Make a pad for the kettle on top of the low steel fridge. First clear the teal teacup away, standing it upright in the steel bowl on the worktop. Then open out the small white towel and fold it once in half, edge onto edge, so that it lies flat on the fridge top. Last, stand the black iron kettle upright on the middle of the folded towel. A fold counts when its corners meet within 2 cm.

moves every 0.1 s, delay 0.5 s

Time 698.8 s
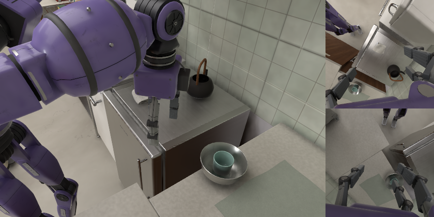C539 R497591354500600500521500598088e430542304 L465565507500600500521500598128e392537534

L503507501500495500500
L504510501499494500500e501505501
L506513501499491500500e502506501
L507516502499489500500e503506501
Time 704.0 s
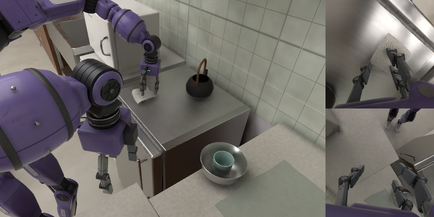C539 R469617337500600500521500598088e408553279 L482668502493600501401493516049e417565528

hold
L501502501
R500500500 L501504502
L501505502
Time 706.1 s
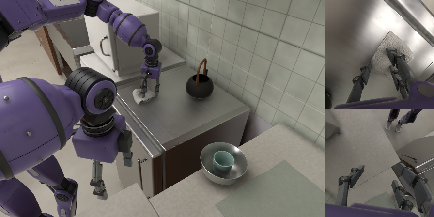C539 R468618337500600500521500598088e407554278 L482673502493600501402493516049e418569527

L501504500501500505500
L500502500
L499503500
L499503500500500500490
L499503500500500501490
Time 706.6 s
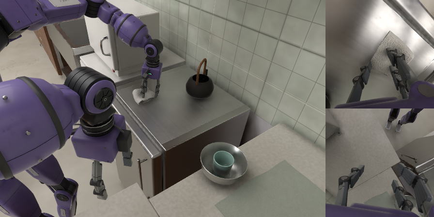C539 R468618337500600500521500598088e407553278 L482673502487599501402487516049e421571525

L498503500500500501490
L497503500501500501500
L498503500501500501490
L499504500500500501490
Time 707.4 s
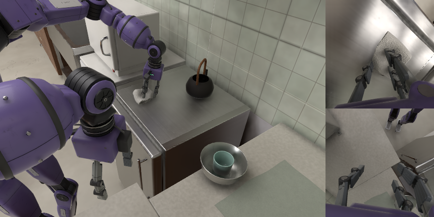C539 R467618337500600500521500598088e407553278 L482674502483599502403483516035e422572524

L499504500500500501492
L499505500
L499505500501500501495
L498505501
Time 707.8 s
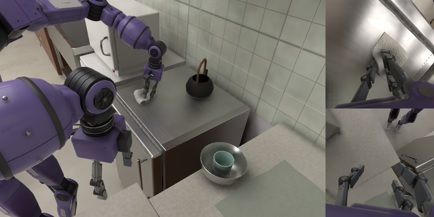C539 R468618336500600500521500598088e407553278 L481674503482598503403481516017e422573524

hold
hold
L498504501501499501497
hold
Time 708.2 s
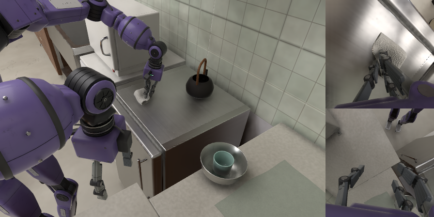C539 R467618336500600500521500598088e407553278 L481674503479598503403479516006e423573523

L498504500500500500506
hold
hold
L498504500501500500505
hold
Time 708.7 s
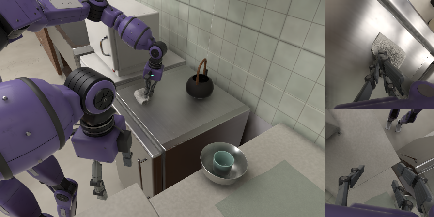C539 R468618336500600500521500598088e407554278 L480674503478598503404478515005e423574523

hold
L499504500500500500500
hold
hold
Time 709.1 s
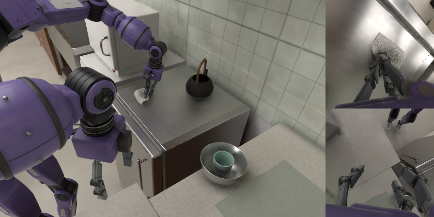C539 R468618337500600500521500598088e407553278 L480674503479598503403479515006e423573524

hold
L499493500500500498500
L498484500500501495500
L498472500499501491500
L499460499498501488500
L501453494497501486500
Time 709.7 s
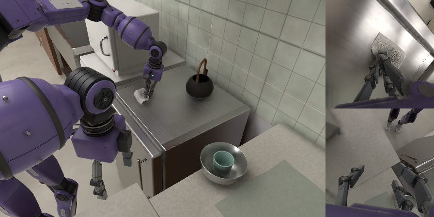C539 R468618337500600500521500598088e407553278 L480674503479598503403479515006e423573524

L504452489497502486500
L509454483497502486500
L512456478496502486500
L514458475496502486500
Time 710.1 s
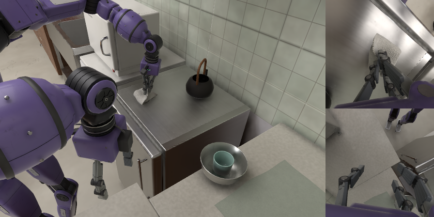C539 R468618337500600500521500598088e407553278 L480662503492600502402492517005e415561529

L515459474497503486500
L518461473497503486500
L522464472496502485500
L528471472496502485500
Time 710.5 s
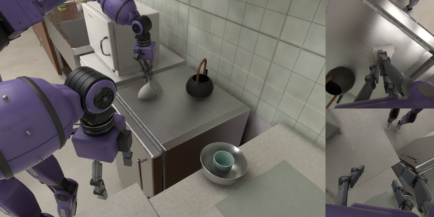C539 R468618337500600500521500598088e407553278 L483641495514599498403515519005e406544531

L534477471496502485500
L539485471496502485500
L542491472496502485500
L544495473496501486500e523528495
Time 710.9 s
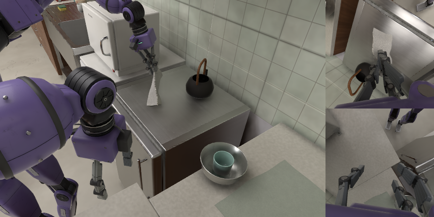C539 R468618337500600500521500598088e407553278 L491623483536593492409537521004e402537531

L544497474496501486500
L544497474496501486500
L543499474496501487508
L542497476497501487500
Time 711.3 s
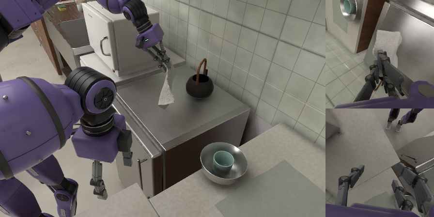C539 R468618337500600500521500598088e407553278 L508616470555582485421557522004e409545530

L538498478497501488500
L528499483498501491500
L518499490499500494500
L509500496499500497500
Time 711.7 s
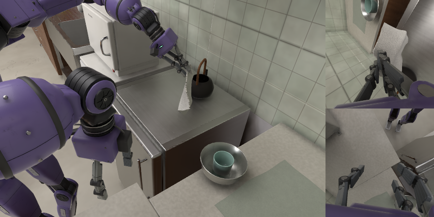C539 R468618337500600500521500598088e407553278 L527614459570569480434572519004e421559526

L502501499
hold
hold
hold
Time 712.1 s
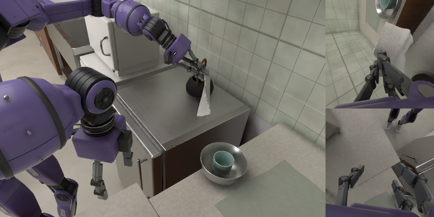C539 R468618337500600500521500598088e407553278 L541613451578558476445582517004e428569520

hold
L500501501
hold
L500501500500500499500
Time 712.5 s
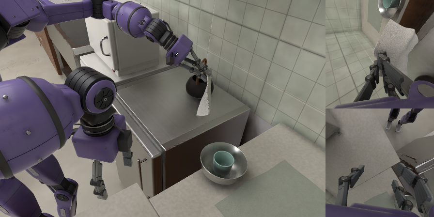C539 R468618337500600500521500598088e407553278 L541613450578558476445582517004e428570520

hold
hold
hold
hold
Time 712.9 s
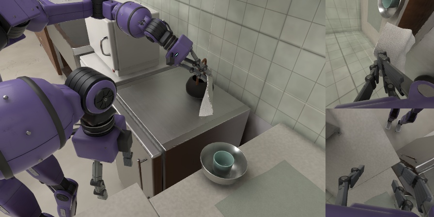C539 R468618337500600500521500598088e407553278 L541613451578558476445582517004e428570520

hold
hold
hold
hold
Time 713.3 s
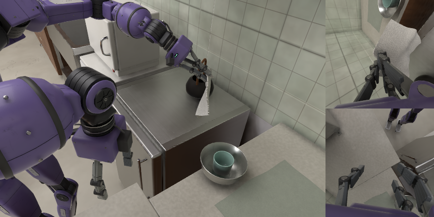C539 R468618337500600500521500598088e407553278 L541613451579557476446582517004e428571520

hold
hold
hold
hold
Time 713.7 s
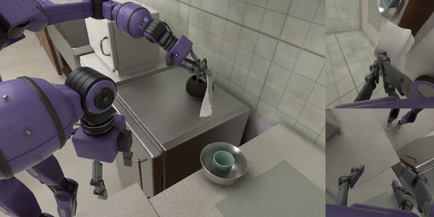C539 R468618337500600500521500598088e407553278 L541613451579557476446582517004e428571520

hold
hold
hold
hold
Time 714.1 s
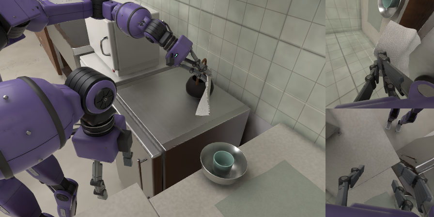C539 R468618337500600500521500598088e407553278 L541613451579557476446582517004e428571520

hold
hold
hold
hold
